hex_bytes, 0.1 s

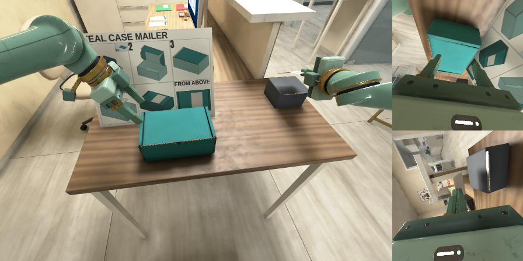R 355 291 515, 2 34 94, 5 94 -34, 0. L -161 317 366, 46 88 10, -15 -3 99, 74. Base. Head -8 48. Camera 461, 0 74 67, 100 0 0

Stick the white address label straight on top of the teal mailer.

6F980A7907FD80C806FFF800800800800800800545800800800800800
